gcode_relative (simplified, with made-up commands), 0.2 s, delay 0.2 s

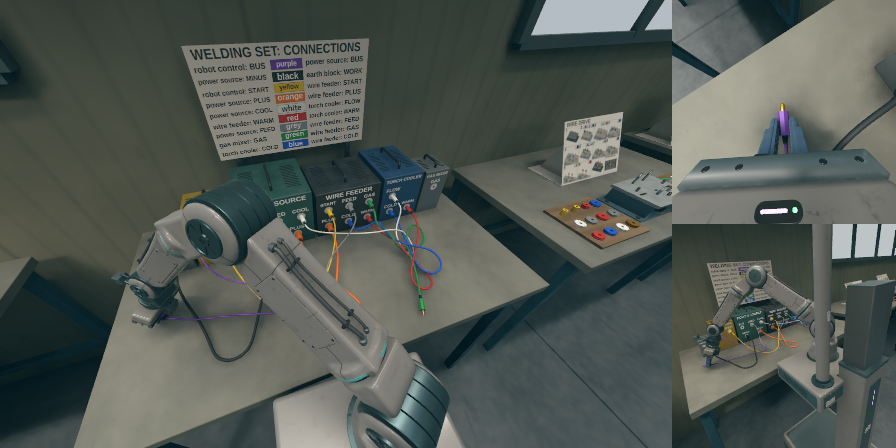R 464 509 28, 18 39 -90, 91 -42 0, 14. Base. Camera 4 128 681, 71 -21 -67, -29 -96 0

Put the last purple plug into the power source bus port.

G91 G1 X4.0 Y-31.0 Z33.0 A0.1 B0.0 C-6.5 S0.3
